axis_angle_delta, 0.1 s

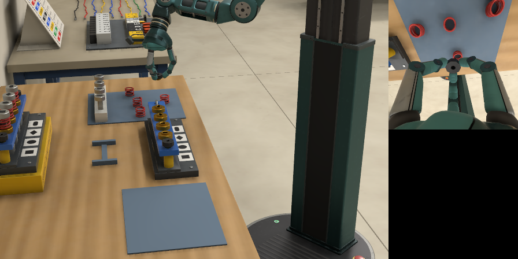R 373 -376 955, 0 -1 -100, -96 -29 0, 26, tips 0 -22 151, 19 11 151, -17 10 151. Base. Camera 1711 1140 1627, -65 -65 -40, -71 71 -1

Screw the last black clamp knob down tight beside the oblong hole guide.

position: 2.4 2.5 0.7; rotation: 0.04 0.00 1.00 12.5; gripper: 1.1; thumb: 0.0 0.9 -0.3; index: -1.1 -0.6 -0.5; middle: 1.0 -0.6 -0.5
base: 0.0 0.0 0.0
